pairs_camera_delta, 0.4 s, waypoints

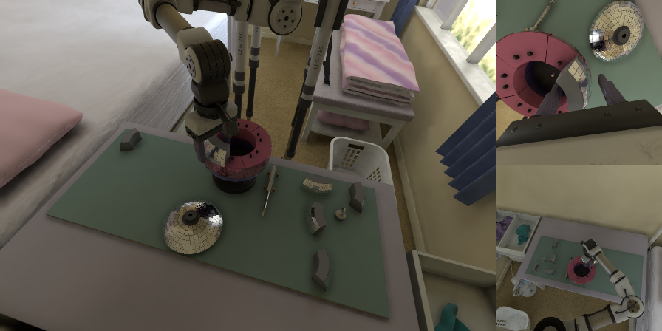R -85 -40 580, -7 64 76, -71 51 -49, 68. Base. Camera 604, 7 -64 -76

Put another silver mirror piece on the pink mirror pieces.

position x=+3 y=-34 z=-41 | base forward=+0 left=+0 turn_left=+0.0
